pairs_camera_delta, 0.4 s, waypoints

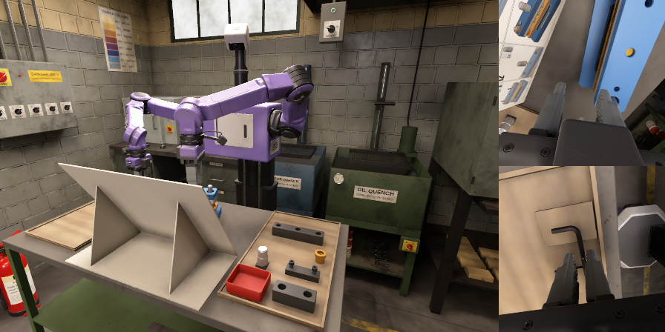R -457 75 1104, 0 95 31, 37 -29 88, 15. L -168 51 803, 0 95 30, 7 -30 95, 42. Base. Camera 453, -1 -95 -30

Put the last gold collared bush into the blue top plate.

R: position x=+0 y=+0 z=+0 rotation rx=+0.0 ry=+0.0 rz=+0.1 | L: position x=+147 y=+45 z=-65 rotation rx=+0.2 ry=+0.1 rz=-0.4 grip=-1 | base forward=+0 left=+0 turn_left=+0.0
